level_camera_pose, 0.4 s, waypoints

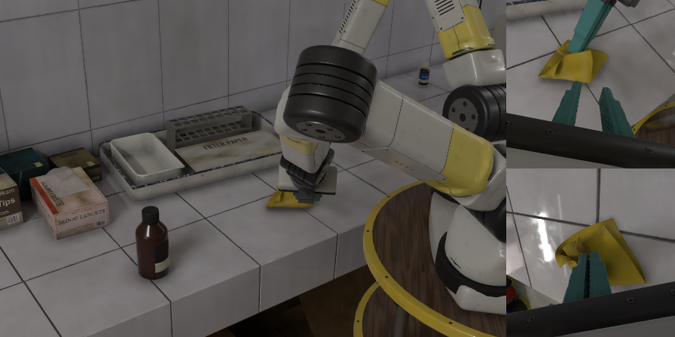R 106 803 1405, -33 85 -41, 54 53 66, 3. L 128 766 1297, 9 70 71, 99 -1 -12, 27. Camera 841, 1 48 88, 100 -2 0
R526701601467585459554553566003 L532692574509570571599499488027

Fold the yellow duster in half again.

R526701601467585459554553566006 L541692587501570571600501498000
